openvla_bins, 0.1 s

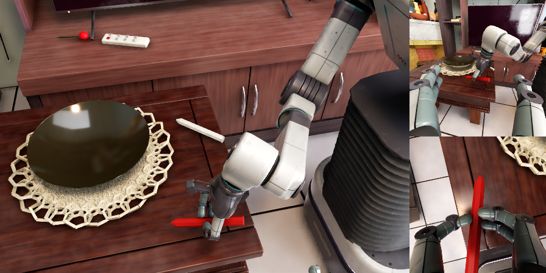R 1 186 830, -34 62 70, -5 -76 65, 11, tips 0 -18 130, 12 8 129, -12 12 130. L 106 237 562, -40 -61 68, 92 -28 29, 126, tips 0 75 145, 12 -74 147, -12 -74 147. Camera 815, 0 -69 -72

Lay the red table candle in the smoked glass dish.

128 128 128 128 128 128 0 128 128 128 128 128 128 128 128 128 128 128 128 128 128 128 255 128 128 128 128 128 128 128 128 128
